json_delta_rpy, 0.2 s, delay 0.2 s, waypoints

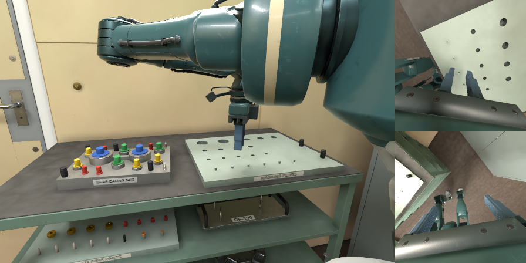R 341 -187 249, 0 0 -100, 0 -100 0, 110. L 296 292 87, -1 1 -100, 100 -1 -1, 28. Base. Camera -270 210 292, 90 33 -29, 34 -94 -1

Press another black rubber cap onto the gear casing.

{"right": {"position": {"x": 0.0, "y": -0.2, "z": -0.2}, "rotation": {"roll": 0.1, "pitch": 0.0, "yaw": 0.0}}, "left": {"position": {"x": 79.2, "y": -134.0, "z": -0.3}, "rotation": {"roll": -0.3, "pitch": -0.3, "yaw": 0.0}}, "base": {"forward": 0.1, "left": 0.0, "turn_left": 0.0}}
